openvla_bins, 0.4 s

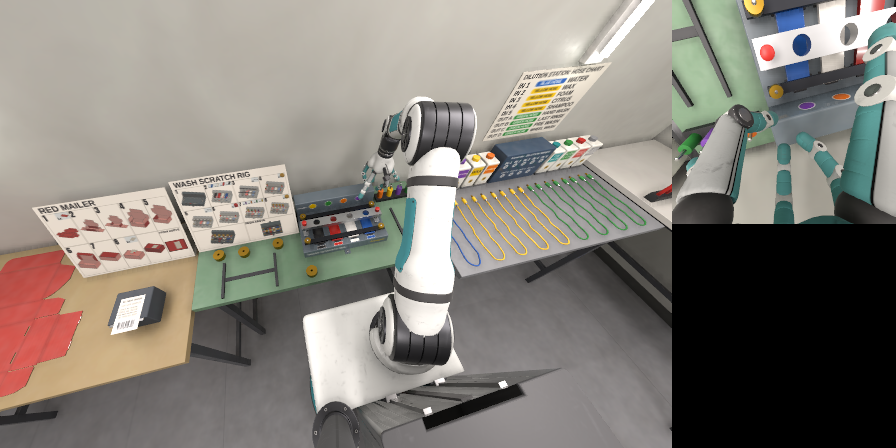R 159 -170 947, -15 60 79, -60 -69 40, 34, tips 0 -25 147, 113 -37 129, 14 20 147, -15 20 147, -109 -35 132. Base. Head -14 54. Camera 837, 0 -58 -81

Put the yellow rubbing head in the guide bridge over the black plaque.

186 100 153 128 108 116 55 128 128 128 128 128 128 128 128 128 128 128 128 128 128 128 128 128 128 128 128
